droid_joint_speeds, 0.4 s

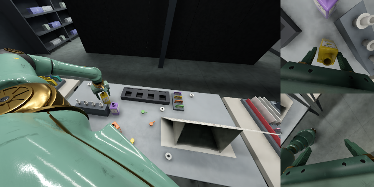R joints 109 13 67 106 23 131 8, 200 -583 439, 0 0 -100, 0 -100 0, 110. L joints 93 93 -126 98 101 -63 -84, 285 554 82, -1 0 -100, -95 32 1, 67. Torso joints 402. Base. Head 39 49. Camera 106 50 636, 51 42 -75, 63 -77 0

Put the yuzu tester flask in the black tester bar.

[0.00, 0.00, 0.00, 0.00, 0.00, 0.00, 0.00, 0.00, 0.00, 0.00, 0.01, 0.00, 0.01, -0.02, 0.00, 0.64, 0.000, 0.000, 0.000, 0.000, 0.00, 0.00]
